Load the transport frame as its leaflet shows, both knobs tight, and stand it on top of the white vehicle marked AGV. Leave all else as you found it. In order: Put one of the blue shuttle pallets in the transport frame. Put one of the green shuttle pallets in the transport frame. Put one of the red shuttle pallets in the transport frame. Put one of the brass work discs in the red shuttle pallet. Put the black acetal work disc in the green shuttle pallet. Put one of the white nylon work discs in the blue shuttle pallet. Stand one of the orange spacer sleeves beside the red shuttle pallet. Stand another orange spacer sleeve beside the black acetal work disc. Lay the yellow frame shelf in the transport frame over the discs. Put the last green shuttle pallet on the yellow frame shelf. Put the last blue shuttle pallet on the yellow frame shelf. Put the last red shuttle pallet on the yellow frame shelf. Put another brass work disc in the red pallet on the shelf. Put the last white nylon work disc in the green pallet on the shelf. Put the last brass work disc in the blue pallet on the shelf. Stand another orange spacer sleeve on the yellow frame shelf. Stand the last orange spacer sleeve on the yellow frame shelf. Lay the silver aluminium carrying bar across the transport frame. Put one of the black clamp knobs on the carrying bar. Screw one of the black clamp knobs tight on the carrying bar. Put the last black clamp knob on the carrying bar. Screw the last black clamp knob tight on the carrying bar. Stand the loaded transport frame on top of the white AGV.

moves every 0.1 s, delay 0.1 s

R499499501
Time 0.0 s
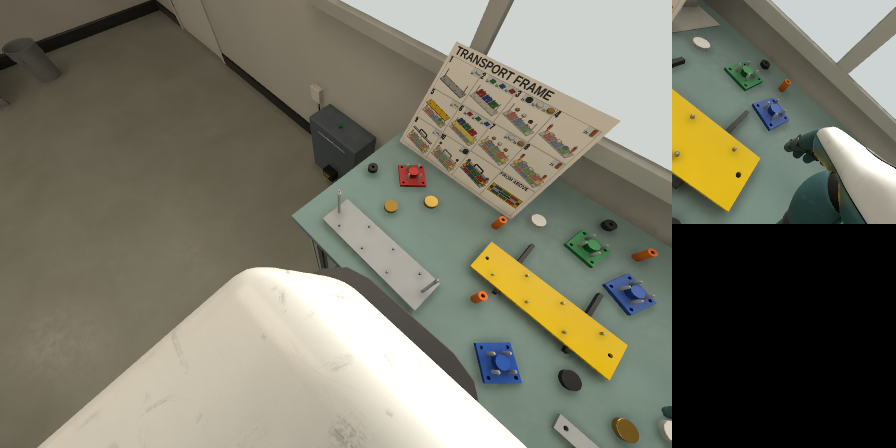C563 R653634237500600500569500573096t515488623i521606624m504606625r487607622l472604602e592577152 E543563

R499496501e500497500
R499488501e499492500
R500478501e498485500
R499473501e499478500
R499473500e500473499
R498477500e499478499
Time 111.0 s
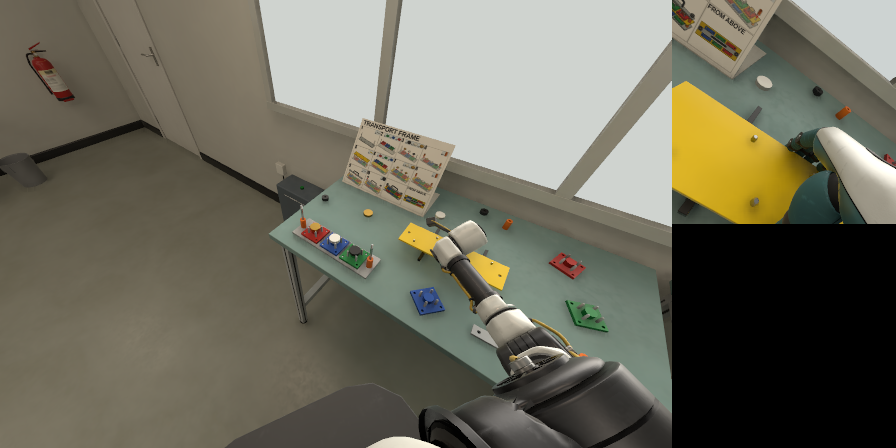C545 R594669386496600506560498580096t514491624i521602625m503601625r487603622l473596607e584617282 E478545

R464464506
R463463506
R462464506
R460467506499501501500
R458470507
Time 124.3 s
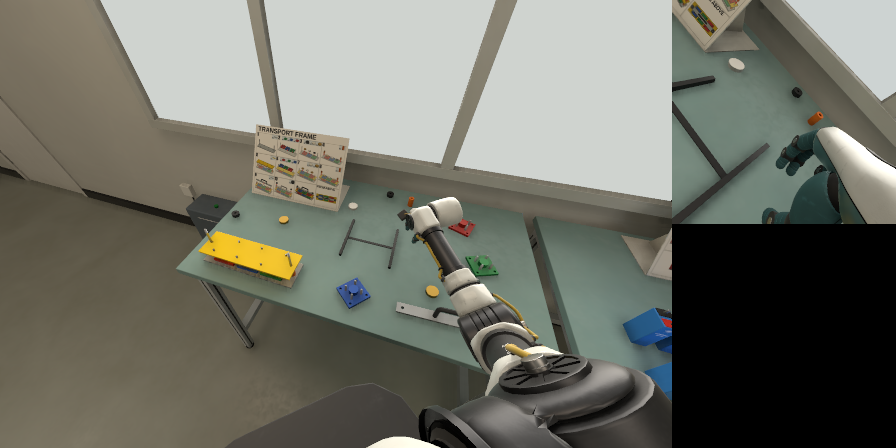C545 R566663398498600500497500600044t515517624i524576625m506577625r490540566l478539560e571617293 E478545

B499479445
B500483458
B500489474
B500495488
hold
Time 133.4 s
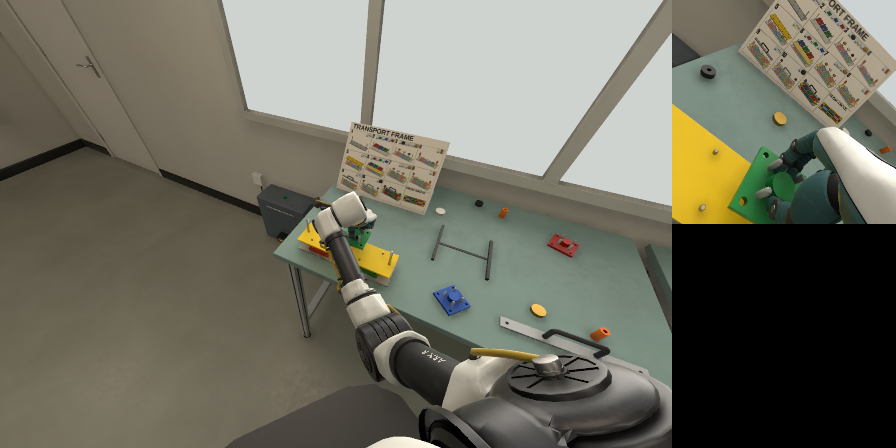C545 R513656390500600499544501590023t516529624i523567625m506567624r490543556l478542551e521623291 E478545

R485506498500504500500
hold
hold
hold
hold
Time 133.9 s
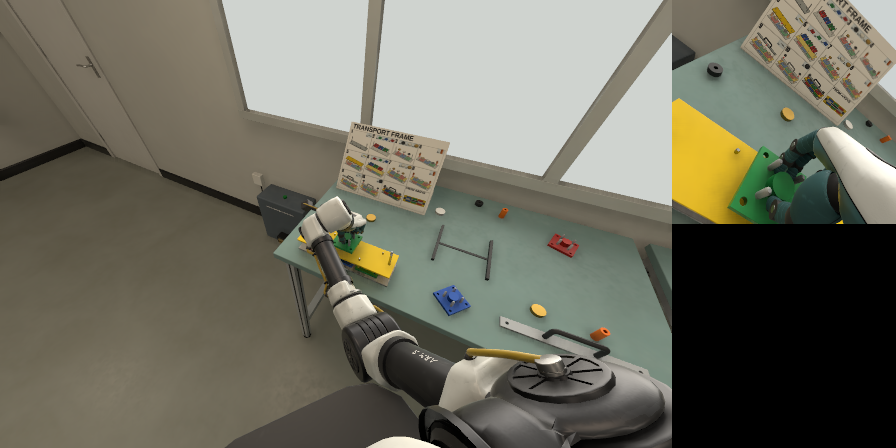C545 R509658390500600499548501588023t516529624i523567625m506567624r490543556l478542551e518622291 E478545

R500504498502499501500
R500511498503498501500
R501513497
R500508498501499500500
R499506499
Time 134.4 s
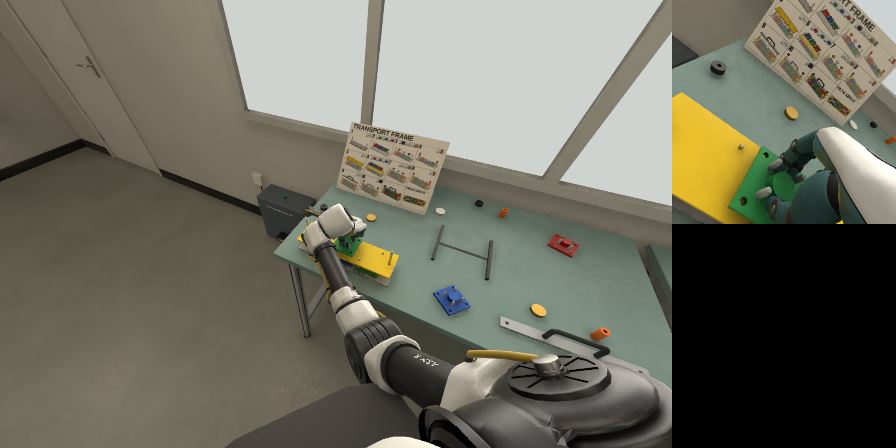C545 R510662390499600502546499589023t516529624i523567625m506567624r490543556l478542551e519623289 E478545

R499506499
R499503499
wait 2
R500499498t501511497i500494498m500495498
Rt499500500i500499500m500499500
Rt500498500i500502500m500502500
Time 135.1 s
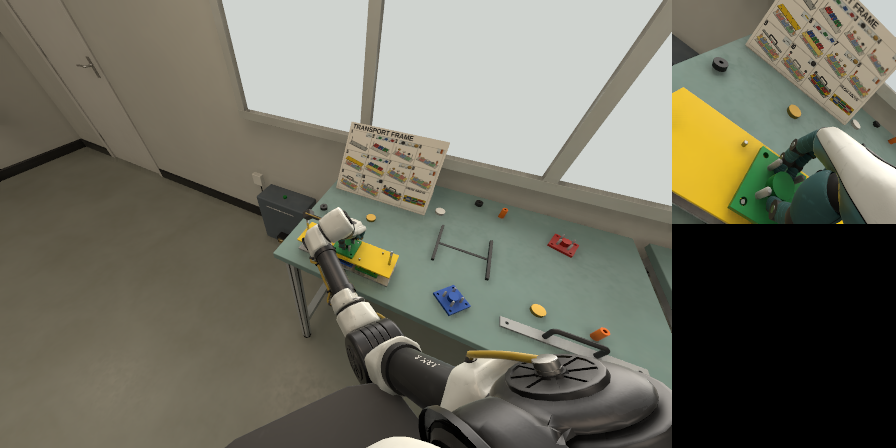C545 R510665390499600502546499589024t516528624i523567625m506567625r490543556l478542551e519624289 E478545

Rt500496500i500504500m500504500
Rt500490500i500509500m500509500r500499502l500499501
Rt499488500i500511500m500510500r500497503l501497503
Rt499488500i501510500m500510500r500499505l501498505
Rt499492500i501502500m500502500r500499503
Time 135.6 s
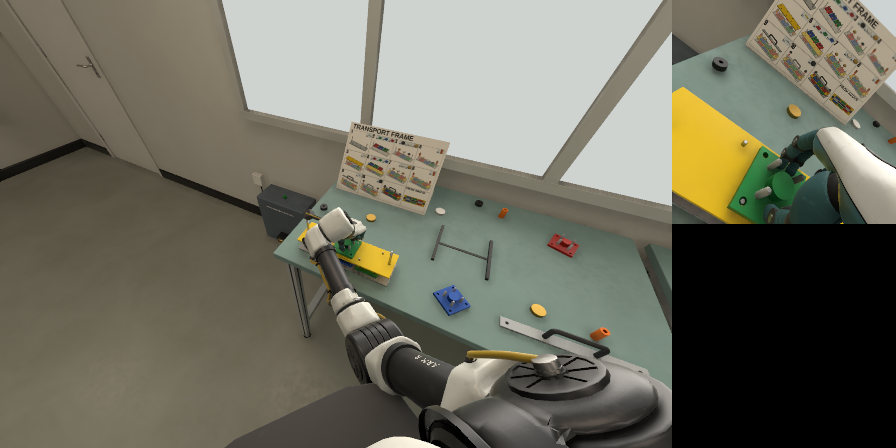C545 R510665390499600502546499589047t515517624i523579625m506578625r490541559l479539554e519624289 E478545

R499494499t499495501i500498501m500498501r500501505l500500502
R499487499t500505500i500498500m500498500r500499505l500500504
R506477496500502500500t501515499i499496500m500496500r500499502l500500502
R519469489500505500500t502522497i499493499m500494498r500500498l501501499
R533464482500508500500t500501500i500498500m500498500r500500501l501500502
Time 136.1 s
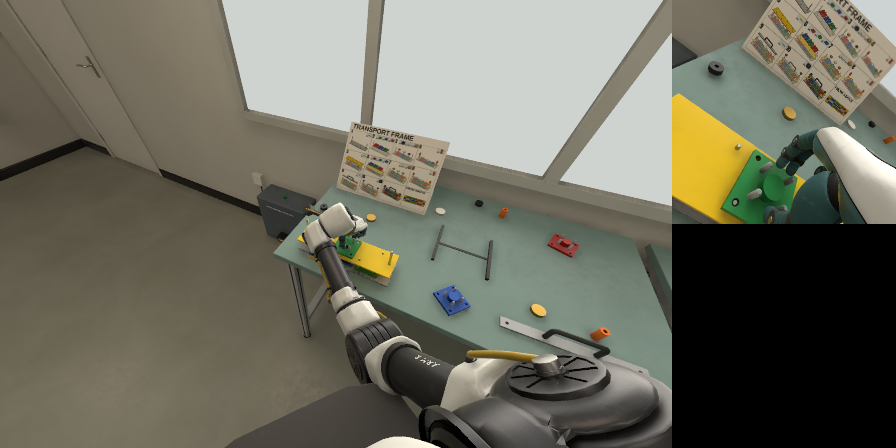C545 R513657388499600502548499588033t516526623i523575625m506574625r490540563l478539557e521624288 E478545

R542462477499510500500t499491501i501502500m500502500l500500502
R547463474499512500500m500504501r500499503l500499502
R551465473499514499500l500500501
R553474471499514499500r500500501
R556484470499515499500
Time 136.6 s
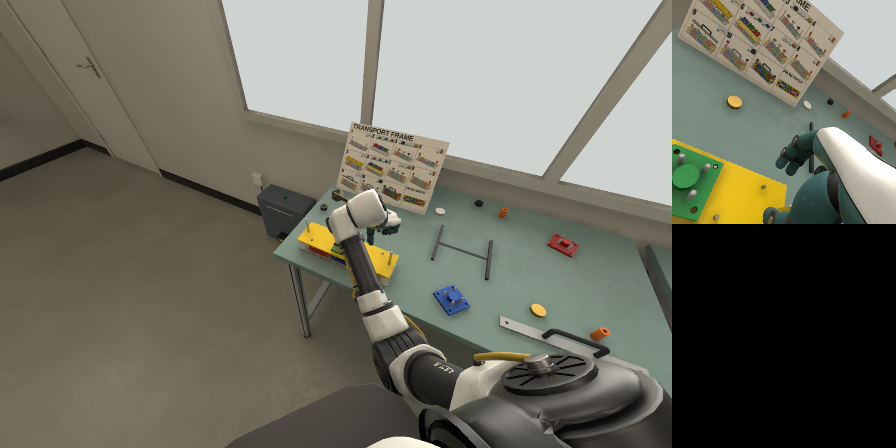C545 R537641376499600502566499576044t515518624i524576625m506577625r490540566l479539559e536628286 E478545

R558493469499515500500
R559497469499516500500
R558504469499515499500
R554516471499514499500
R549529473499513499500
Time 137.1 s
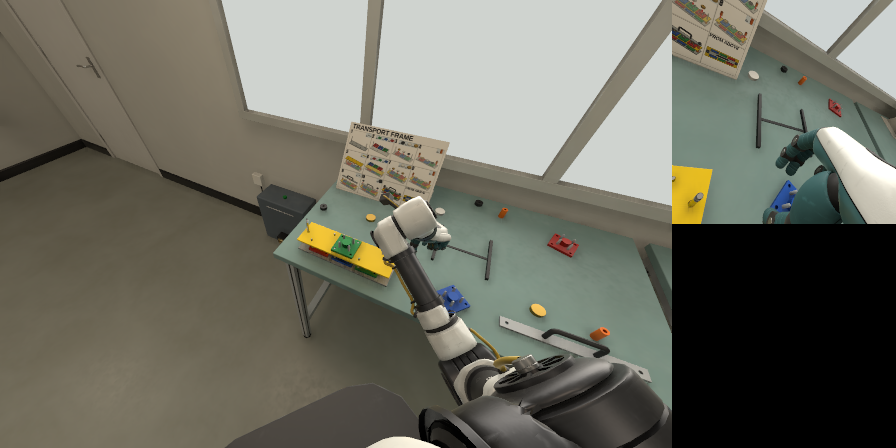C545 R566643361500600501583500556044t515517624i524576625m506577625r490540566l479539560e569627276 E478545

R544538476500512500500
R540543478500511500500
R537544480500510500500
R533540482499509500500
R526532486500507500500
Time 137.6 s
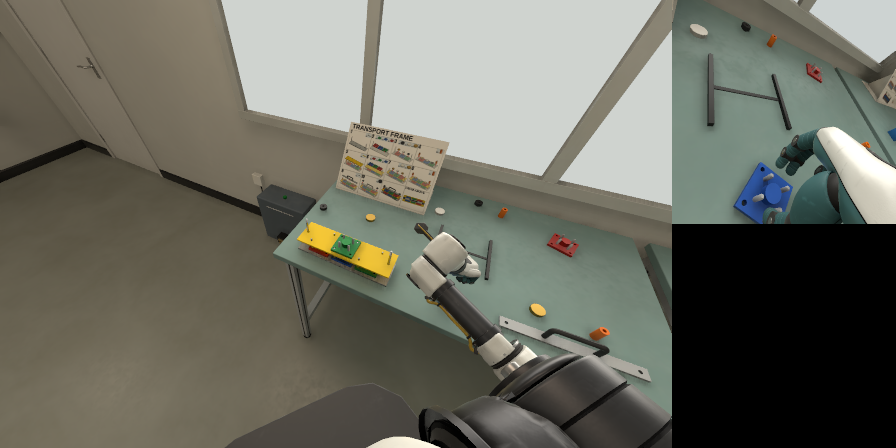C545 R587664350499600500592501539044t515517624i524576625m506577625r490540566l479539560e590619263 E478545

R516519491500504499500
R507508496500502499500
hold
hold
hold
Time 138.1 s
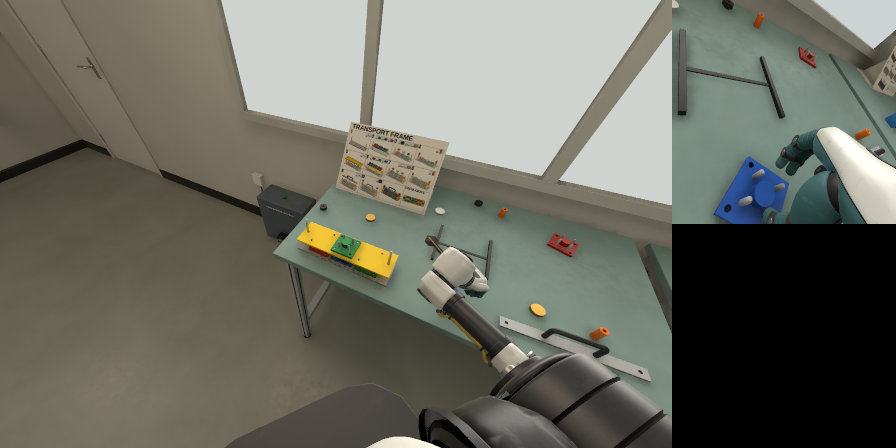C545 R591669348500600500593500536044t515517624i524576625m506577625r490540566l479539560e592618261 E478545

hold
hold
R498499501
hold
R498499501
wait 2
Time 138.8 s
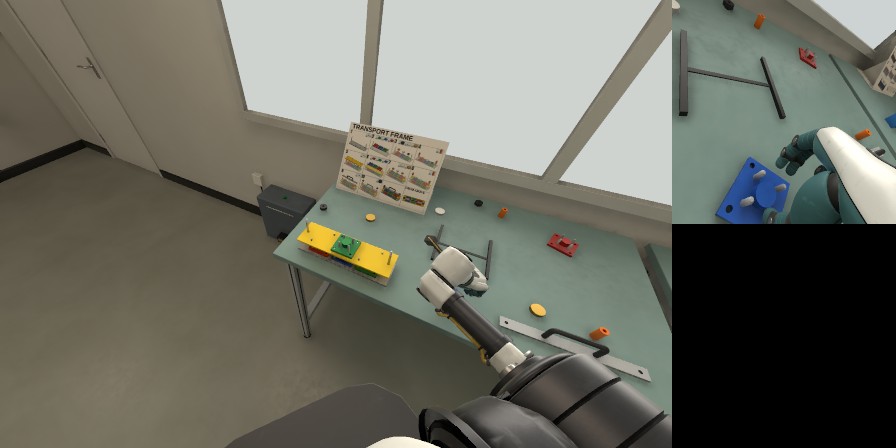C545 R591669348500600500593500536044t515517624i524576625m506577625r490540566l479539560e591619261 E478545

hold
R498506500
R498514500
R498518500
R499517500
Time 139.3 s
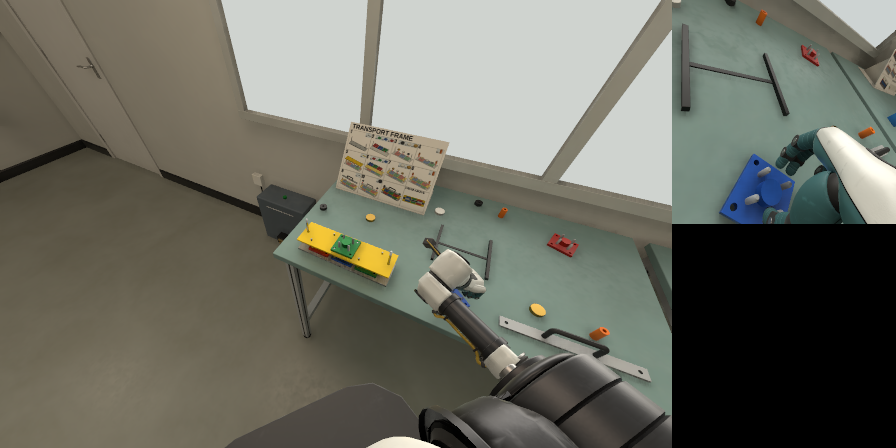C545 R591674348500600500593500535044t515517624i524576625m506577625r490540566l479539560e587621260 E478545

R499513500
R499509500
hold
hold
hold
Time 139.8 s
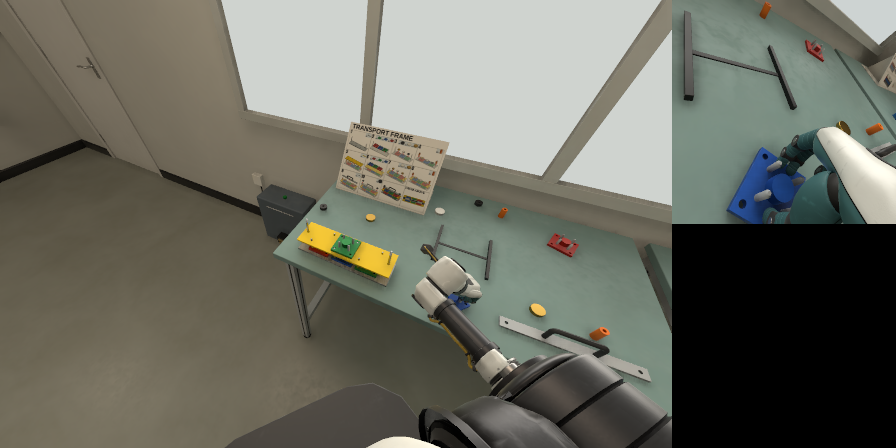C545 R591679348500600500593500536044t515517624i524576625m506577625r490540566l479539560e585623260 E478545

Rt500512500i500488500m500489500
hold
Rt500507500i500492500m500492500
Rt501509498i499498499m500498499r500500498l500500499
Rt502520493i498493497m499493496r500500497l501500497
hold
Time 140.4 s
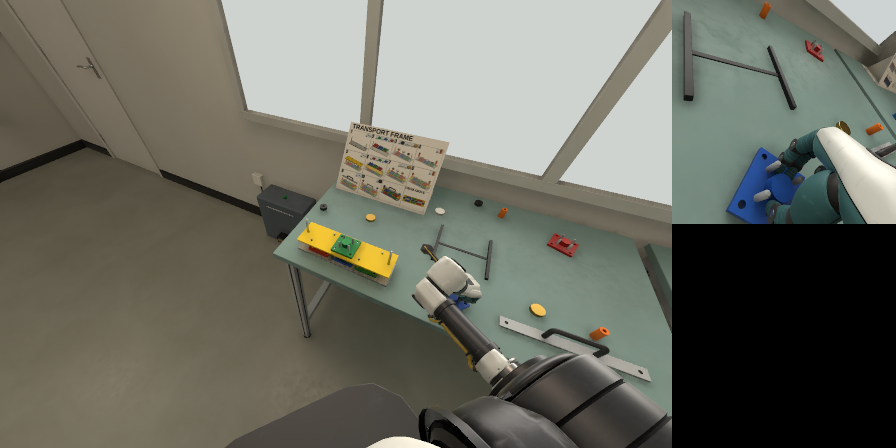C545 R591679348500600500593500536025t515528624i523568625m507568625r490540565l479539558e585623260 E478545

R499493500t502520494i499489498m499490497r500500497l501501497
R498484500i499488497r500500497l501500497
R495469502500499500500r500500497
R489455505500498500500r500500497l500500498
R483444509500497500500t502522493m500490496r500500497l500500498
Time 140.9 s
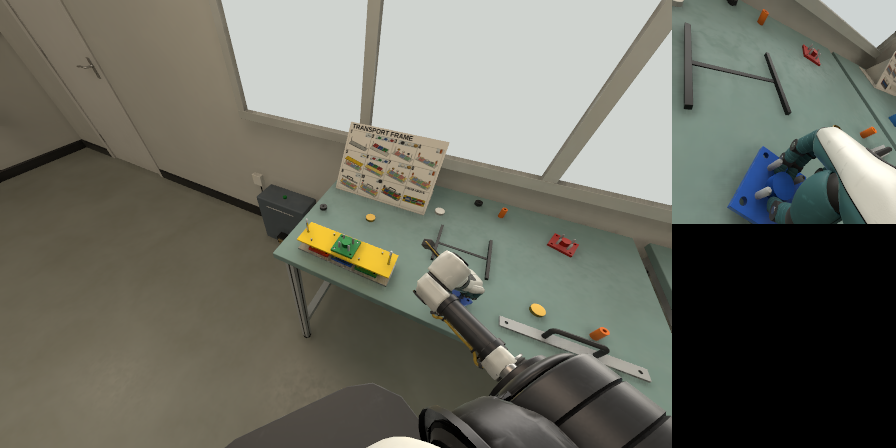C545 R589668349500600500593500537023t515529624i523567625m506567625r490540560l479539554e589620262 E478545

R477440512500496500500t502525491i499487496m500489495l500500498
R469444516499494500500t502527490i499486496m500488495r500501498l500501498
R459453521499491500500t502526490
R450469526500490500500i499487496r499501499
R444483529500489500500t503525491r499501499l500501499
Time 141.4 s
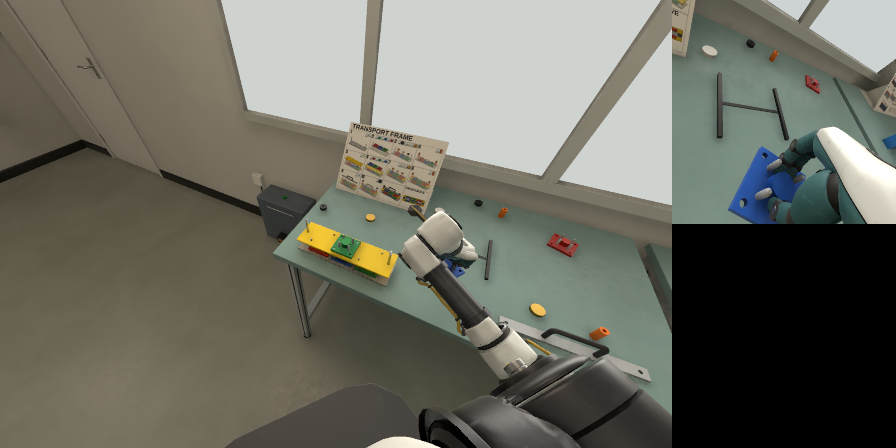C545 R572644358500600500588500548023t514529623i524566625m507567624r490541557l479541552e576624275 E478545

R440493531500488500500t503523492i498488497m499489496
R440498531500488500500
R441499530500488500500t503521493i498490497m499490497r500501499
R441498530500488500500t503520494i499490497m499491497
R442498529501488500500t502518494r500502499
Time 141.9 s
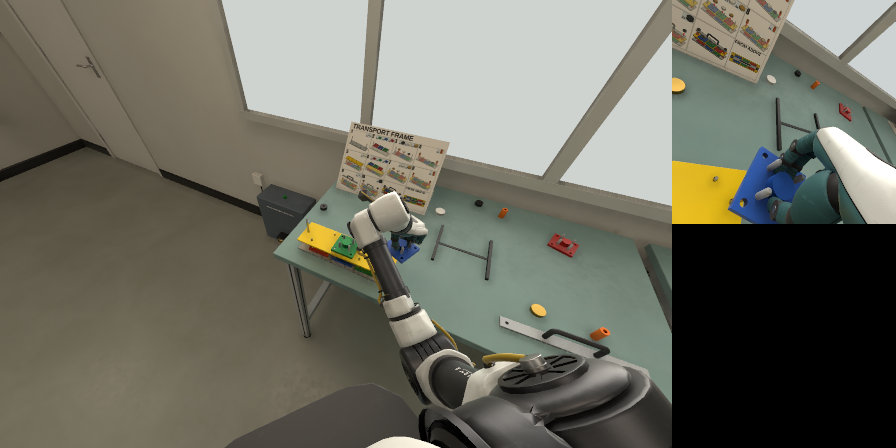C545 R543643373500600499576501565023t515529624i523567625m507567625r490542556l478541551e539628286 E478545

R441498529501488500500i499490497m499492497
R441498529501488500500t502517495i499491497
R442498529501488500500t502518495
R442501529501488501500t502519494i499490497m500491496
R442506529501488501500t503522493i499488497m500489496
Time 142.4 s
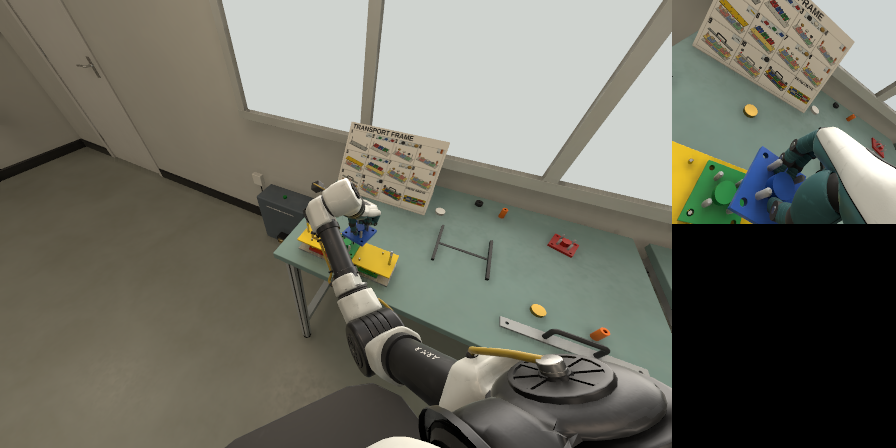C545 R513643389500600499560500580023t515529624i523566625m506567625r490543556l478541551e516619295 E478545

R447515526501490501500
R453526523501491501500t503523492
R463531518501492501500
R474528513501495501500t502522493
R486519507501498501500
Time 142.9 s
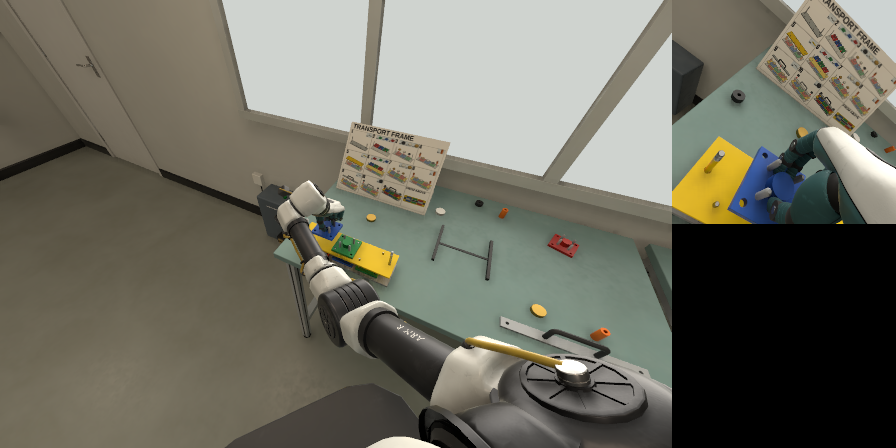C545 R491655400500600499547500588023t515529624i523566625m507566625r490543556l478541551e506607302 E478545

hold
Rt502520494i499489497m499490497
R501498498500500500500m499491497
Rt502519494i499490497
hold
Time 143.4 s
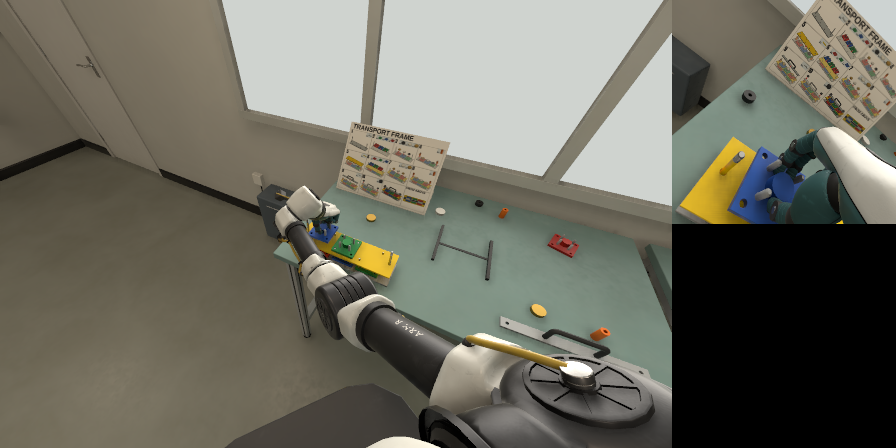C545 R489658401500600500546500589023t515528624i524566625m506566625r490543556l478541551e506606303 E478545

Rt502518494
Rt502518495
R500498498
R501498497
hold
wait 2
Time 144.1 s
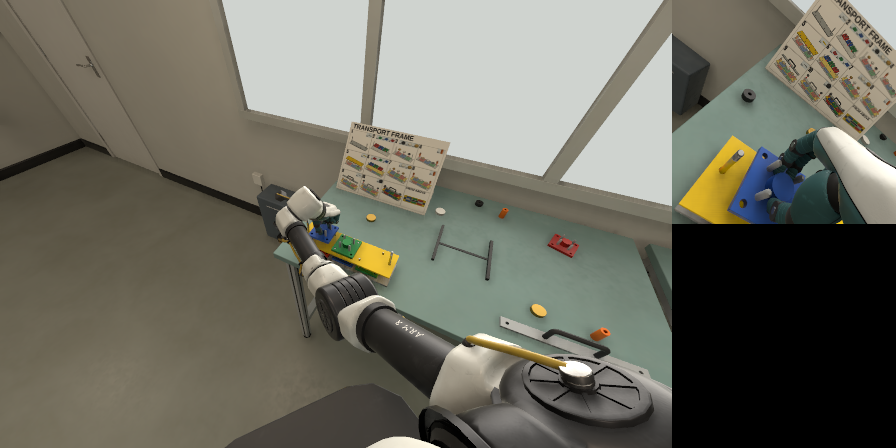C545 R490658401500600500547500589023t514528624i524566625m506566625r490543556l478541551e506607303 E478545

R499503499501501500500
R498509498501502500500
R498511498
R499508499
R500506499
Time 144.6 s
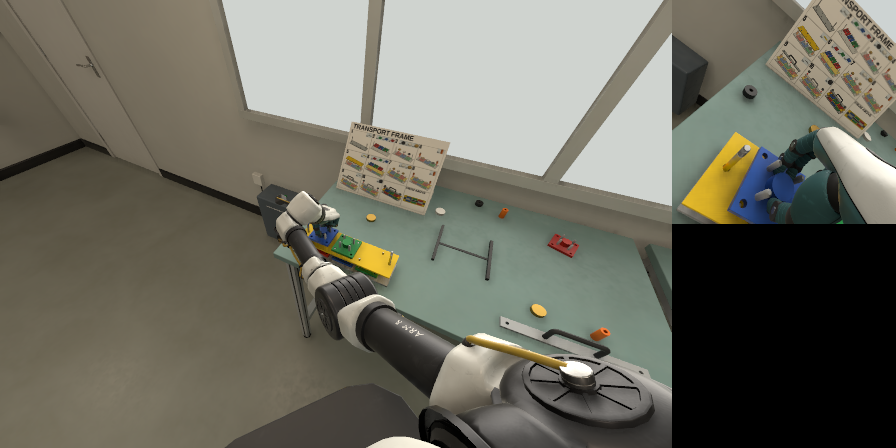C545 R489662401500600500548500588023t514528624i524566625m506566625r490543556l478541551e506606303 E478545

R500506498
hold
hold
hold
hold
Rt502514496i499493498m500494498
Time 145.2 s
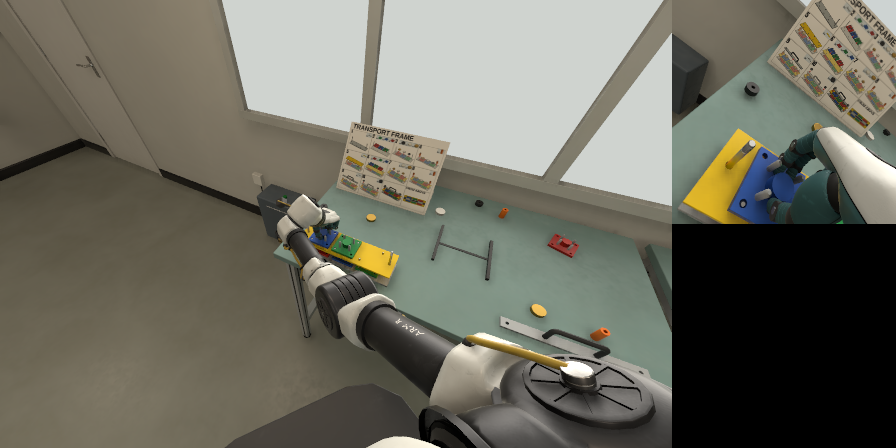C545 R489664401500600500548500588023t514528624i524566625m506566625r490543556l478541551e506606304 E478545

R500499499t501505499i500498499m500498499
Rt500499500i500501500m500501500
Rt500497500i500503500m500503500
R499498498t500495500i500505500m500505500
Rt500490500i500511500m500510500r500498504l500500503
Rt500492500i500511500m499511500r500499503l500499503
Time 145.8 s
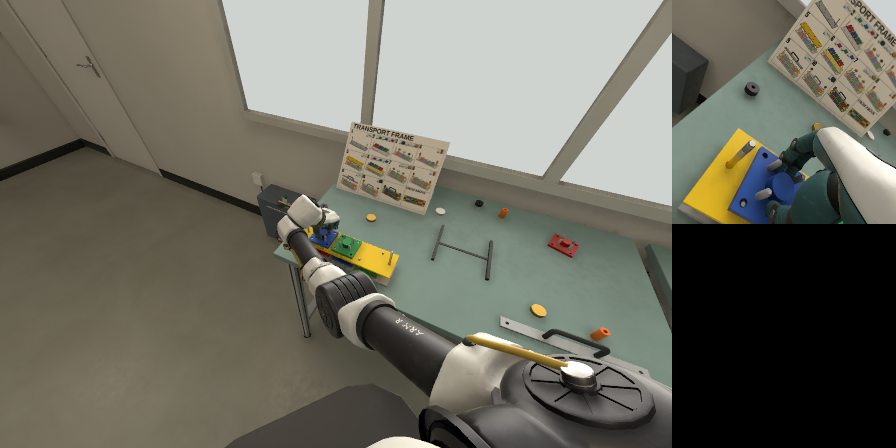C545 R489664401500600500548500588035t515522624i523572625m507572625r490543557l478541551e506606304 E478545

Ri500509500r500498507l501498506
Ri500501500m500501500r500499504l500499504
Ri500498500m500498500r500500504l500500503
R500497499i500497500m500497500r500500502l500500502
R500492499r500500502
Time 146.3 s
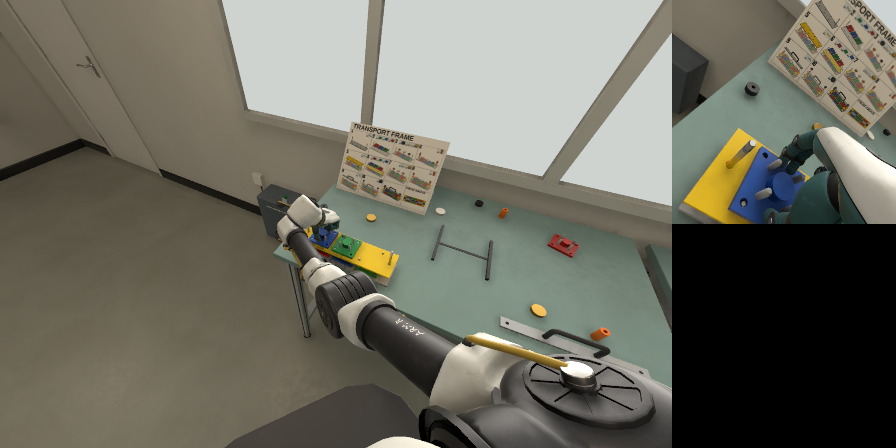C545 R489664401500600500548500588046t514517624i523577625m506577625r490541563l478540557e506606304 E478545

R501485498
R508477497500501500500r500500502l500500501
R518472495500502500500r500499501
R532469494500503500500r500499501
R543471491500504500500
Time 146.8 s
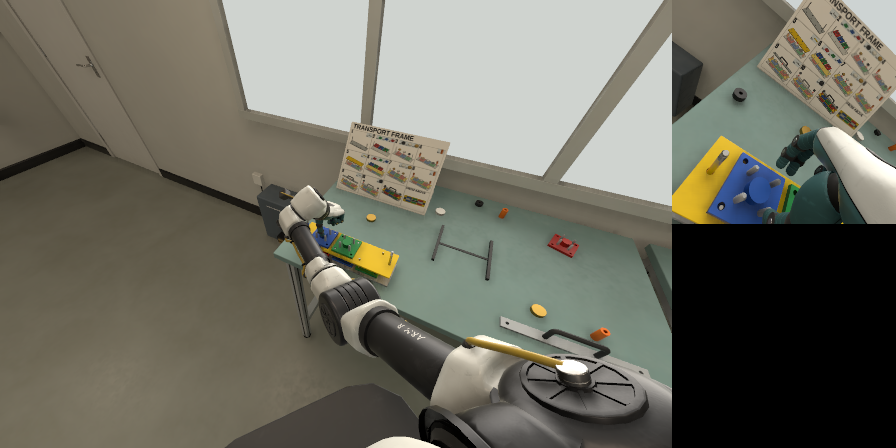C545 R494655400500600501550500587045t514517624i523577625m506576625r490541566l478540559e508609302 E478545

R552480490500505500500
R553495489499505500500l501499501
R552510490499505499500
R546520491500504499500
R536522492500503500500
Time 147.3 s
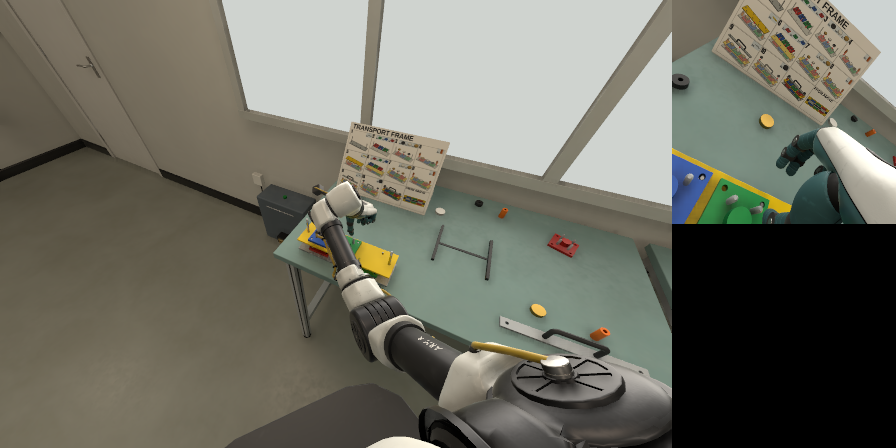C545 R522653395500600500557500582045t514517624i523577625m506576625r490540566l479539560e524620297 E478545

R526518494500503500500
R514509496
hold
hold
hold
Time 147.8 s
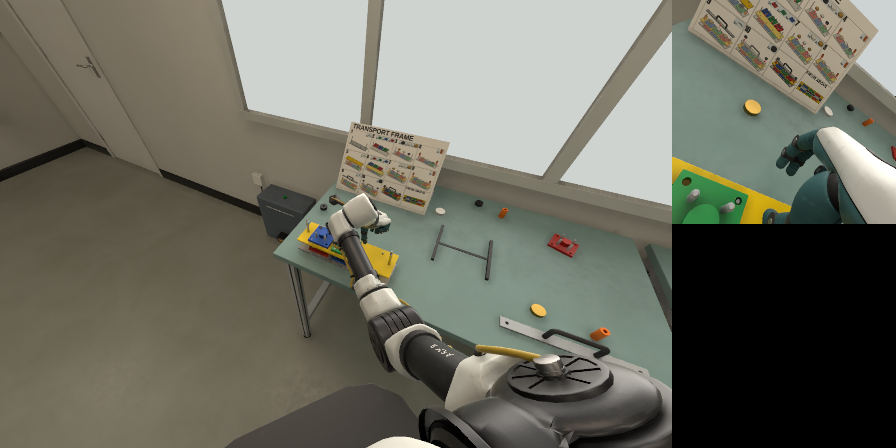C545 R529659394500600500559500581045t514517624i523577625m506576625r490540566l479539560e530622295 E478545

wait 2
B499498501
B497493502
B495488504
B493483505
B491478507
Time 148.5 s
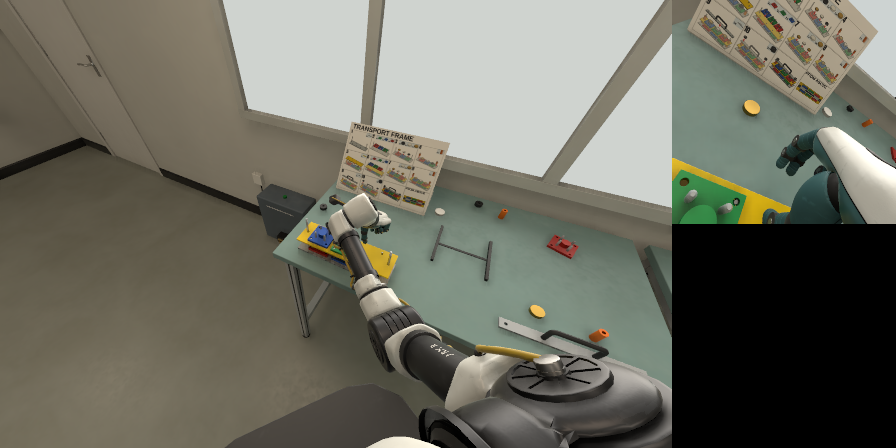C545 R530659394500600500559500581045t514517624i523577625m506576625r490540566l479539560e532622295 E478545

B489474508
B487470509
B485466510
B484463512
B483460513
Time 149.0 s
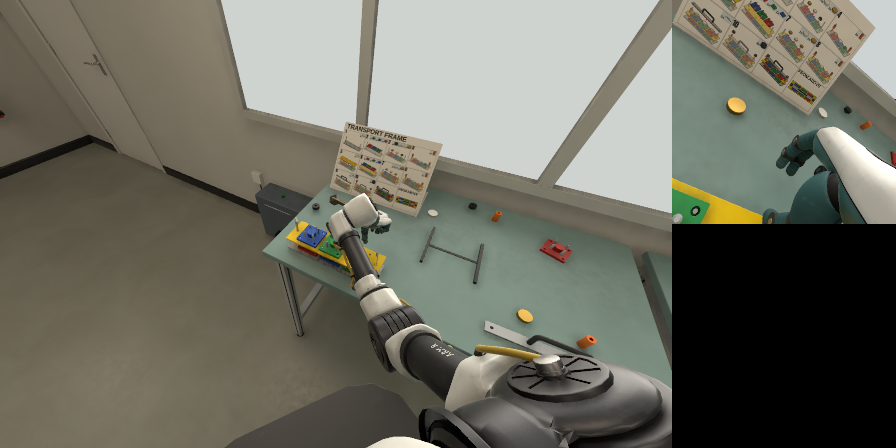C545 R530659394500600500559500581045t514517624i523577625m506576625r490540566l479539560e533622295 E478545

B482458513
B481455513
B481454514
R500498499 B481454514
B481454514
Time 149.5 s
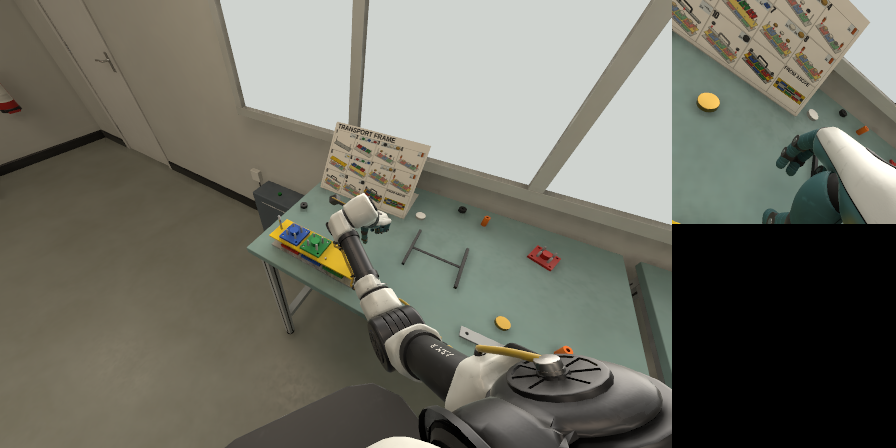C545 R529659394500600500559500581045t514517624i523577625m506576625r490540566l479539560e532622295 E478545

B481454514
B481454514
B482457514
B482458513
B484461512
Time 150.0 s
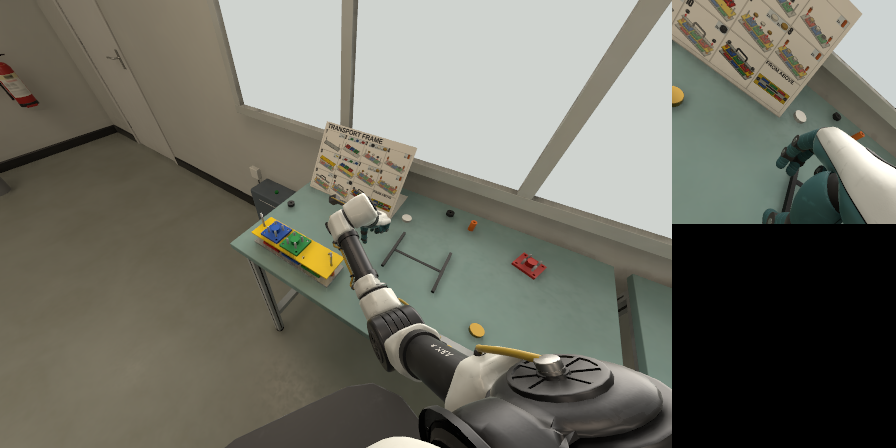C545 R529659394500600500559500581045t514517624i523577625m506576625r490540566l479539560e531622295 E478545

B485465511
B486468510
B488473508
B490476507
B492481506
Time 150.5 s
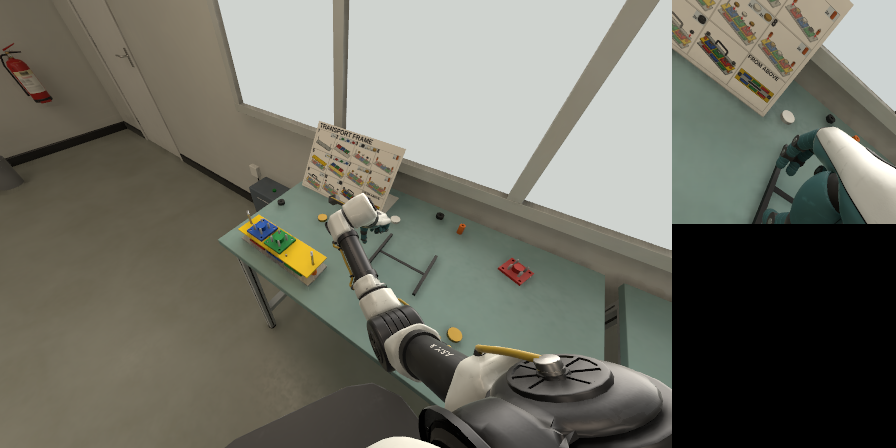C545 R528659394500600500559500581045t514517624i523577625m506576625r490540566l479539560e530622295 E478545

B494486505
B496491503
hold
hold
hold
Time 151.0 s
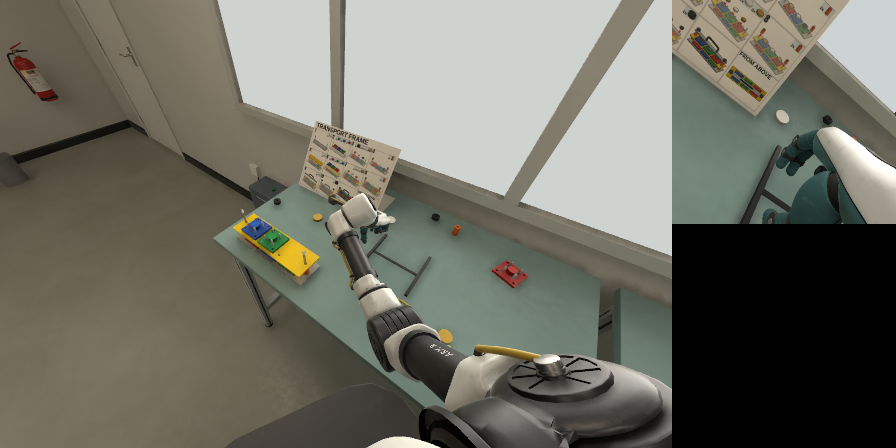C545 R528659394500600500559500581045t514517624i523577625m506576625r490540566l479539560e528622295 E478545

R511498497500501500500
R525498495500502500500
R542499491500504500500
R550498489500505500500
R556498488500505500500
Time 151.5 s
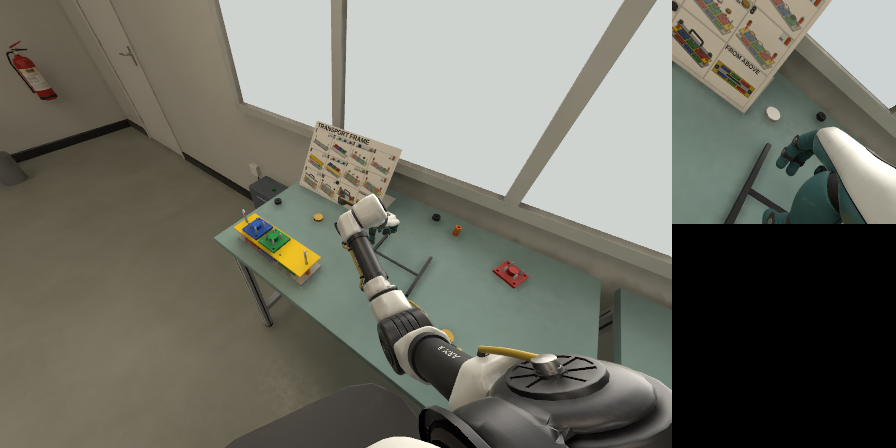C545 R541659392500600500562500578045t514517624i523577625m506576625r490540566l479539560e541625293 E478545

R557497488500505500500
R559498488500506500500
R559498488500506500500
R559498488500506500500
R560497487500506499500
